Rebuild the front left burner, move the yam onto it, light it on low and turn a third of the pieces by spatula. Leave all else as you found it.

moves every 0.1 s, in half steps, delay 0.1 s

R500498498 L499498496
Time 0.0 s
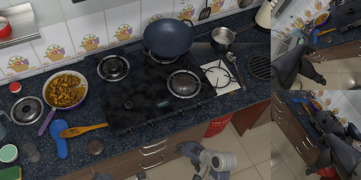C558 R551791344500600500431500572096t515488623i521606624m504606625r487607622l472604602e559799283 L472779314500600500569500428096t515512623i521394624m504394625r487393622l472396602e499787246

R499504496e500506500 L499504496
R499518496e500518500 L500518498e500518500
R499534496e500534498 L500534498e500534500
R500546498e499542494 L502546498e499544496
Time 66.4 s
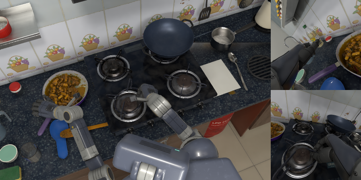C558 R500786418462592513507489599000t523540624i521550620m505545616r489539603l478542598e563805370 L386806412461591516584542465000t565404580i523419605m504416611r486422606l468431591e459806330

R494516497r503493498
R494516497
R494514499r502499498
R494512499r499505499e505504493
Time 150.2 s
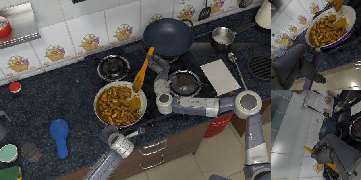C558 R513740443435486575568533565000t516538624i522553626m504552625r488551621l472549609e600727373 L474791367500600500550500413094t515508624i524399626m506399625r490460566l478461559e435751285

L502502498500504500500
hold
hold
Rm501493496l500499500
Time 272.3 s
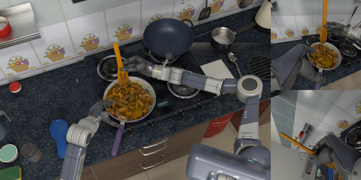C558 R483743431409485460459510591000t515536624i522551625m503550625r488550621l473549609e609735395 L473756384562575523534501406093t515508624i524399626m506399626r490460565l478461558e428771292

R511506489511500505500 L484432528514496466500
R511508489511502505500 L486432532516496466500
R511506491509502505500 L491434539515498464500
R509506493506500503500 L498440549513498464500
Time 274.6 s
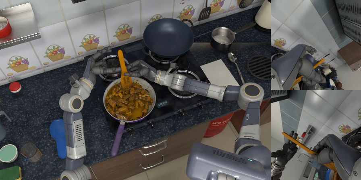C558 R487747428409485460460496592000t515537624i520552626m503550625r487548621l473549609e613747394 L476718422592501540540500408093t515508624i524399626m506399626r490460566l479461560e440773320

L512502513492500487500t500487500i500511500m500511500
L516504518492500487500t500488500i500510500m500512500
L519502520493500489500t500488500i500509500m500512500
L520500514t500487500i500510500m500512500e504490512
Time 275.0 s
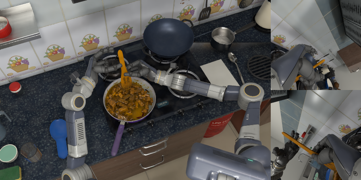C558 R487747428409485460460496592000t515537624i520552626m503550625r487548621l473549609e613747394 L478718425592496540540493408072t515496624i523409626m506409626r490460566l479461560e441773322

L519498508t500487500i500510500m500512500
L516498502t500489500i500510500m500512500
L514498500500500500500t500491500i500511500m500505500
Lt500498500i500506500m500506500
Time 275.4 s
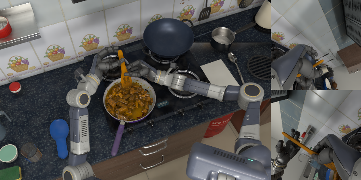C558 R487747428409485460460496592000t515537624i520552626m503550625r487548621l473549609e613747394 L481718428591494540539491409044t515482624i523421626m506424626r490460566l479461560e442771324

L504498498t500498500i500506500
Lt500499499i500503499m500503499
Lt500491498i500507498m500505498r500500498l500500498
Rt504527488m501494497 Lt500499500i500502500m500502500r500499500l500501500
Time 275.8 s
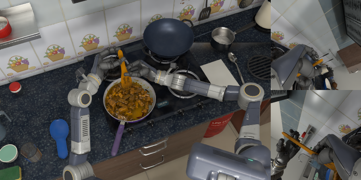C558 R487747428409485460460496592000t515537624i520552626m503550625r487548621l473549609e613747394 L482718428591494540539491409032t515477624i523430625m506430625r490460566l479461560e442771324

Lt500494499i500503499m500503499r500500499l500500499
Lt500503501i500497501m500498501r500500501l500500501
L499500496
hold
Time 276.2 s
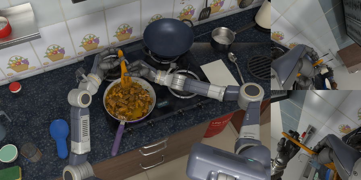C558 R487747428409485460460496592000t515537624i520552626m504550625r487548621l473549609e613747394 L482718428591494540539491409027t515474624i523432625m506432625r490460566l479461559e442771324

hold
hold
Lt500495500i500506500m500505500
hold
Lt500495500i500506500m500505500
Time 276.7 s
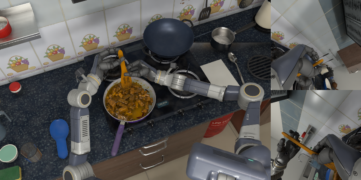C558 R487747428409485460460496592000t515537624i520552626m504550625r487548621l473549609e613747394 L482718428591494540539491409026t515474624i523433626m506433625r490460566l479461560e442772324

Lt500496500i500506500m500505500
Lt500496500i500506500m500505500
Li500506500m500505500
Lt500496500i500507500m500505500
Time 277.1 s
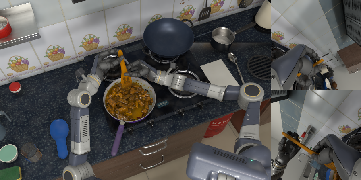C558 R487747428409485460460496592000t515537624i520552626m504550625r487548621l473549609e613747394 L482718428591494540539491409014t515468624i524440626m506439625r490460566l479461560e442772324

Lt500496500i500507499m500505500
Lt500496500i500507499m500505500
Lt500496500m500505500
Lt499500500i500501500m500505500
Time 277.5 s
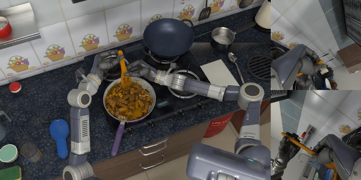C558 R487747428409485460460496592000t515536624i520551626m504550625r487549621l473549609e613747394 L482718428591494540539490409004t515465625i524447626m506445626r490460566l479461560e442772324

Lt500492497i499504498m500503498r500500499l500500499
Lt501484494i498507497m500505496r500500497l501500497
Lt502478491i497510496m499507495
Li497510496r500500497l501499497
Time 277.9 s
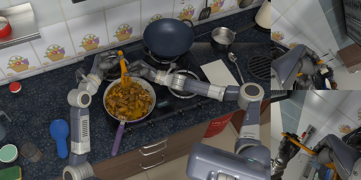C558 R487747428409485460460496592000t515536624i520551626m504550625r487549621l473549609e613747394 L482718428591494540539490409001t515463624i524448625m506447625r490460564l479461557e442772324

Li497511496m499508496r500500497l501500497
Lt503481493r500500497l500500498
Li498511495r500500497l500500498
hold
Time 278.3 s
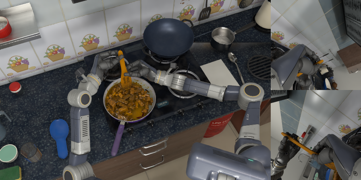C558 R487747428409485460461496592000t515536624i520551626m504550625r487549621l473549609e613747394 L482718428591494540539490409000t515463624i524448626m505447625r490460560l479461554e442772324

Rt502514495i500490496m500497499r500499500 Lt503480492r500499497l500499498
Rt499500500i500499500m500499500r500499500
Rt500499500i500502500m500501500r500502500l500502500
Rt500498500i499503500m500503500r500503500l500503500 Lr499499499l500499499
Rt500497499i500505500m500504499r500505500l499505500
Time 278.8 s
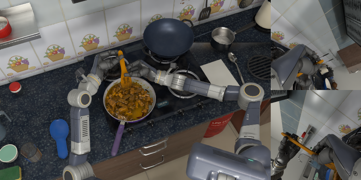C558 R487747428409485460461496592003t514534625i521553626m504551626r487549622l473549609e613747394 L482718428591494540539490409000t515463624i525448625m505447625r490459558l479460552e442772324

Rt500493500i500513501m500511500r500508500l499509500
Rt500489500i500514500m500512499r500519501l499515501 Lr500499499l500499499
Rt501494500i500510499m500513500r500515500
Rl500509500
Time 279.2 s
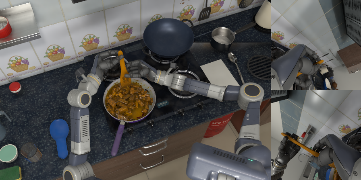C558 R487747428409485460460496592020t514528624i520564626m504561625r487559622l472559609e613747394 L482718428591494540539490409000t515463624i525449625m505447625r490458557l478459552e442772324

Rl501506500
hold
hold
hold
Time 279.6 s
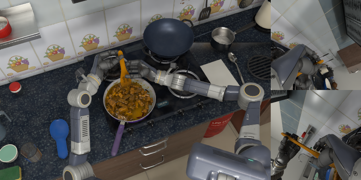C558 R487747428409485460460496592029t515525624i520568625m504569625r487569622l473570610e613747394 L482718428591494540539491409000t515463624i525449625m505447625r490458556l478458551e442772324

hold
R500492498500500498500
R500480498499498496500
R498464496497498494500r501500500 Li496511495r500499499
R496454497497500492500
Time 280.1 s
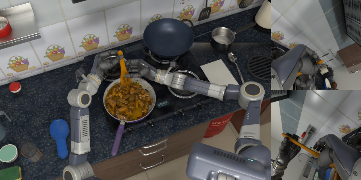C558 R486745428409486460460497592029t515525624i520568625m504569625r487569622l473570610e613744394 L482718428591494540539490409000t515463624i525449625m505447625r490458556l478458551e442772324

R496448497497500490500
R496446497497500490500
R496452497499500490500
R498460496499500492500 L502498498
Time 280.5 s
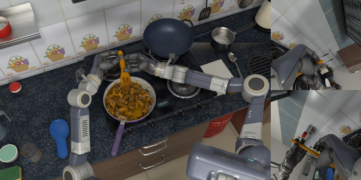C558 R485735428409491460460502591029t515525624i520568625m504569625r488569622l473570610e612729393 L482718428591494540539491409000t515463624i524448625m505447625r490457556l478458551e442772324

R499472496
R499486496500500498500
hold
hold
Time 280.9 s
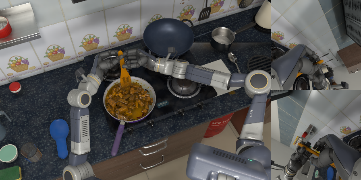C558 R485729427409495460460504591029t515525624i520568625m504569625r488569622l473570610e611720391 L482718428591494540539491409000t515463624i524448625m505447625r490457556l478458551e442772324

hold
R502500498t500504500i501496500m500495500r500495500l500495500
R500500500
Rt500504500i500496500m500495500r500495500l500495500
Rt500503500i500496500m500495500r500495500l500494500
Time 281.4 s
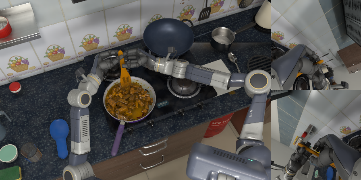C558 R484729428409495460460504591023t515528624i521565625m504565625r488565622l473567610e611719391 L482718428591494540539491409000t515463624i524448625m505447625r490457556l478458551e442772324

Rt500503500i500496500m500495500r500495500l500494500
Rt499503500i500496500m500495500r500495500l500494500
Rt499503500i500495500m500495500r500495500l500494500
Rt500504500i500495500m500495500r500495500l500494500
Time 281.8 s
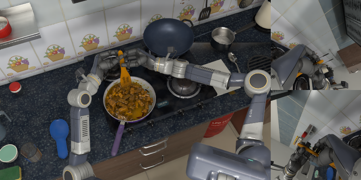C558 R484729428409495460460504591014t515531624i521561625m504559625r488559622l473560610e610719391 L482718428591494540539491409000t515463624i524448625m505447625r490457556l478458551e442772324

Rt500504500i500495500m500495500r500495500l500495500
Rt500504500i500495500m500494500r500495500
Rt500504500i500495500r500496500
Rt500501500i500499500m500499499r500495500l500497500
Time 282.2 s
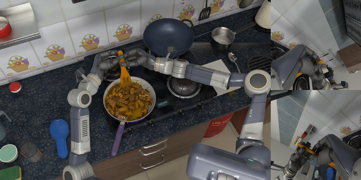C558 R484729428409495460460504591004t515535624i521555626m504554626r488553622l473554610e610719391 L482718428591494540539491409000t515463624i524448625m505447625r490457556l478458551e442772324

Rt501512496i499495498m501497498 Li497513495m500507497
Rt503524490i499490495m501494496r500497498
Rt504531485i499486493m501492496r501495497
hold
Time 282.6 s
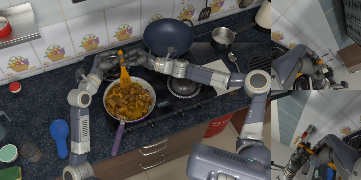C558 R484729428409495460460504591000t515537624i521552625m504552625r487551622l473551610e610719391 L482718428591494540539490409000t516463624i525448626m506447625r490457556l478458551e442772324

Ri499486494m501491496r501495498l500498499 Lt502485495i496510496m500505498
Lt500495498i498503498m500502499
Lt500501500i500499500m500499500
Rt502529486 Lt500502500i501498500m500498500
Lt500503500i501497500m500497500
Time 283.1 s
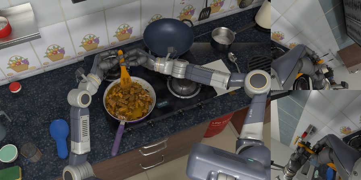C558 R484729428409495460460503591000t516537624i523552625m505551625r488551622l472550609e611720391 L482718428591494540539490409003t516464624i525446626m506446625r490457556l478458551e442771324

R502498498 Lt500504500i500497500m500496500
Rl501499500 Lt500512500i500485499m500487499r500502504l500502503
Lt500519500i499476498m500480500r500501503l500501503
Ri496485493l500499500 Lt500525500i499474498m500478500r500502507l501502505
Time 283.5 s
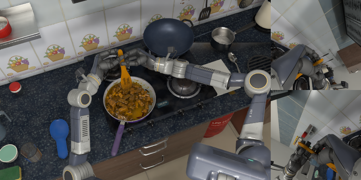C558 R484729428409495460460504591000t517538624i524553625m505551625r488550622l473549609e611719391 L482718428592494540539491409014t516469624i526441626m506440625r490458556l478458551e442771324

Lt499527501i498474500m500474501r500501504l501501502
Lt500525500i499480501m500474500l500500502
Lt500515499i499488501r500500502l501501503
Rt501528487i501482492 Lt500506499i500492500r500500502
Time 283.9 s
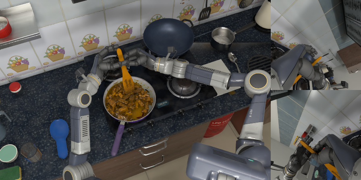C558 R484729428409495460460504591000t516539623i519554625m505551625r488548621l473549609e610719391 L482718428592494540539491409079t515501625i524407625m506408626r490460562l478460556e442772324

Lr500500502l501501503
Lr500500502
Lr500500502
L499498496
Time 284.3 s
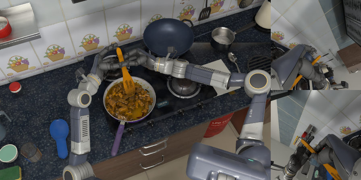C558 R484729428409495460460504591000t517539623i516554625m505551625r488547621l473549609e610719391 L482718428591494540539490409093t515507624i524399625m506399625r490460565l479461559e442772324

L487500490
Rt500527488i503481491r499500500 L469502482
L453506468499500504500
R500500498 L447512452495502511500
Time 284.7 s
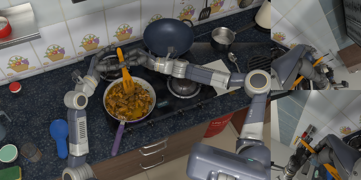C558 R485729428409495460460504591000t517539624i519554626m505551625r487548621l473549609e610719391 L477719425591494540539490409093t515508624i524399625m506399625r490460566l479461559e441772322

R498506500t499527487i499483492r501497499 L461522434495504521500e472500455
R497512504 L478532424492504531500
R495514509 L488536421490504536500
R494516513t499527487i502481491 L492536422489504536500
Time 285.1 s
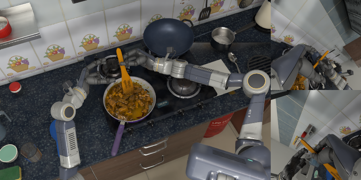C558 R483731430409495460460504591000t516539624i517554625m505551625r488548621l473549609e609721392 L469726409591516538539493408093t515508624i524399625m506399625r490460566l479461559e434773310

R490518519498500500500 L494538426489504536500
R489518526496500501500 L497540432489504536500
R488514530494500501500t498528487i497485493 L502542441489506536500e483488460
R489510536494502503500 L509544448488506534500e485488466
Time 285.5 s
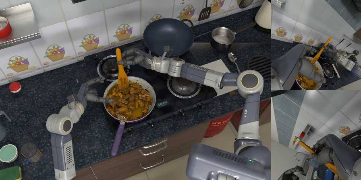C558 R481735434409494460459505591000t517538624i524553625m505551625r487549622l473549609e605722393 L468735396585540534539495408093t515508624i524399625m506399625r490460566l479461559e431773302

R487508542492502503500 L514546456490506534500e490492473
R486506546492502501500 L517548461490504536500e491490475
R487500542492500501500 L522552467489504536500
R488498534494500501500 L524556469489504536500
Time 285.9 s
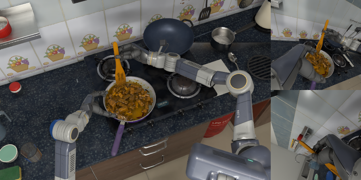C558 R477737444409490461460510591000t516538624i522554625m505552625r487549622l472549609e596723394 L470747386573563527537497407093t515508624i524399625m506399625r490460566l479461559e429771294

R490498530494502501500 L526556470490504534500
R491500525494502501500 L526556470490504534500
R496500515 L527558472489504536500
L527560474489504536500e494482499
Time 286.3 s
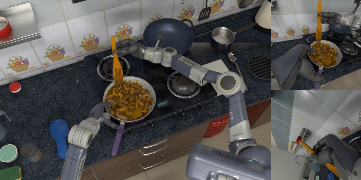C558 R475737451408488461460514591000t516538624i522554625m505552625r487549622l473549609e588725394 L475761380555581519535499406093t515508624i524399625m506399625r490460566l479461559e428770291

L527566476490504530500e498492496
L524572481493504525500e503510496
Ri497484493r501495498 L515574488496502515500e509528489
L505568495
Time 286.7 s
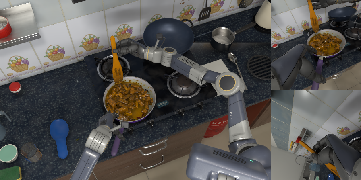C558 R475737451408488462460514591000t516538624i522554625m505552625r487549622l473549609e587725394 L479776375537592512532500405093t515508624i524399625m506399625r490460566l479461559e427769290

L501556496498500502500
R502498498t500527487i501481491r501497499 L501544496
L502532500500502500500
L504524501502504500500
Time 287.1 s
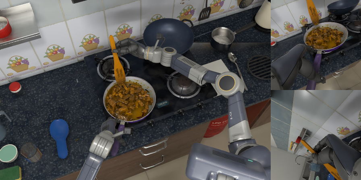C558 R475737451408488462460514591000t515539624i521554626m505551625r488548622l473549609e587725394 L479788375536593511532499405093t515508624i524399625m506399625r490460566l479461559e430777286

Ri498484493 L504514503500506500500
L505506505500508500500
Ri496486494
hold
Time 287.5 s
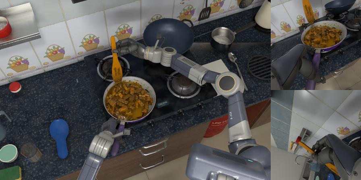C558 R475737451408488462460514591000t515537624i526553625m505551625r488549622l472549609e587725394 L479791376536593510528499404093t515508624i523400626m506399625r490460566l479461559e432779285

Rr501495497l502499499
Ri497484493l500499500
hold
Li501499500
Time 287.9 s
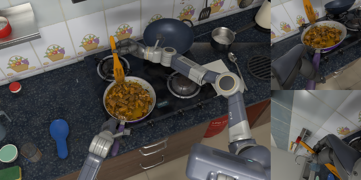C558 R475737451408488462460514591000t515538624i521554626m505551625r488549621l473548609e587725394 L479791376536593510528500404093t515508624i523400626m506399625r490460566l479461559e432779285

Rt501528487i498483492r500497498
Li501498500
R504508498504500501500i500482491
R503524496508502503500i503481491r500498499
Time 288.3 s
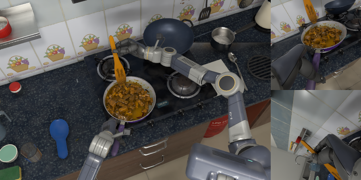C558 R475737451408489462460513591000t515538624i516554625m505551625r488548621l473548609e587725394 L479791376536593510528500404093t515508624i523399626m506399625r490460566l479461559e432779285

R502532500508504503500
R499532506i499484492 Li501499499
R492524515502500502500
R487514524 Li502498498
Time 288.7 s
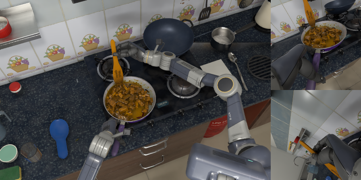C558 R474744452408489463462508592000t515538624i519554625m505551625r487549621l472548609e587731395 L480791376536593510528500404093t515508624i523400626m506399625r490460566l479461559e432779285

R488510520i501482492r501497499
R495512511
R504518499
R509524493t498528486i494487494 Li501497500
